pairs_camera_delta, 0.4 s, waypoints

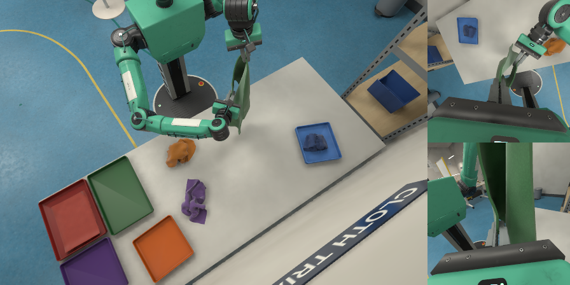R 79 -215 1013, 28 -79 54, 96 26 -11, 4. L 115 -301 815, 22 33 92, -97 14 19, 3. Base. Camera 2015, -1 -35 -94

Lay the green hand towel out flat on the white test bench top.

R: position x=+0 y=+0 z=+0 rotation rx=-0.1 ry=+0.0 rz=+0.0 grip=+1 | L: position x=+0 y=+0 z=+0 rotation rx=-0.1 ry=+0.2 rz=+0.2 grip=-1 | base forward=+0 left=+0 turn_left=+0.0
